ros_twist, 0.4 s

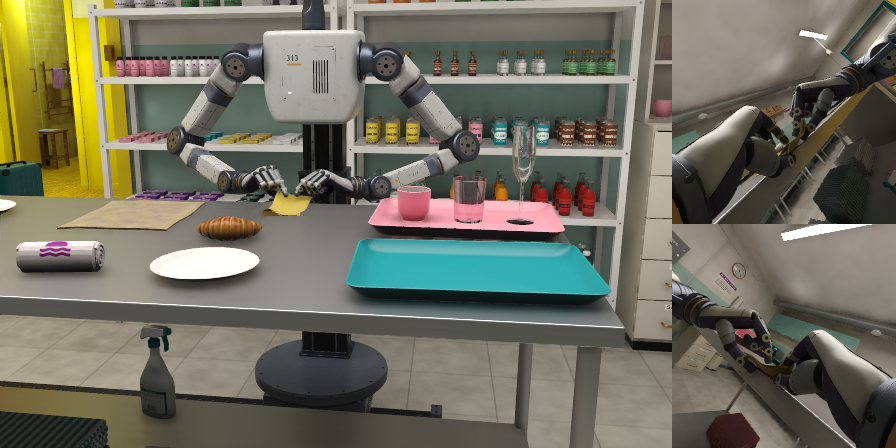R 344 -33 920, 54 68 -50, 31 40 87, 0, tips 15 37 126, 17 52 126, 7 45 63, -10 43 56, -22 41 51. L 339 19 911, 53 -68 -50, -21 46 -86, 8, tips 15 -30 125, 15 -63 126, 7 -43 74, -10 -41 66, -21 -39 60. Base. Camera 2134 417 1288, -96 -16 -24, -17 99 -1

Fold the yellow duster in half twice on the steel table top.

right_twist: {linear: {x: 0.000, y: 0.000, z: 0.000}, angular: {x: 0.00, y: 0.00, z: 0.00}}
right_gripper: {position: 0.000}
right_thumb: {thumb_x: 0.000, thumb_y: 0.000, thumb_z: 0.000}
right_index: {index_x: 0.000, index_y: 0.000, index_z: 0.000}
right_middle: {middle_x: 0.000, middle_y: 0.000, middle_z: 0.000}
right_ring: {ring_x: 0.000, ring_y: 0.000, ring_z: 0.000}
right_little: {little_x: 0.000, little_y: 0.000, little_z: 0.000}
left_twist: {linear: {x: 0.002, y: 0.006, z: 0.023}, angular: {x: -0.07, y: 0.08, z: 0.06}}
left_gripper: {position: 0.000}
left_thumb: {thumb_x: -0.002, thumb_y: -0.014, thumb_z: 0.000}
left_index: {index_x: 0.003, index_y: 0.015, index_z: 0.000}
left_middle: {middle_x: 0.000, middle_y: 0.000, middle_z: 0.000}
left_ring: {ring_x: 0.000, ring_y: 0.000, ring_z: 0.000}
left_little: {little_x: 0.000, little_y: 0.000, little_z: 0.000}
cmd_vel: {linear: {x: 0.000, y: 0.000}, angular: {z: 0.000}}
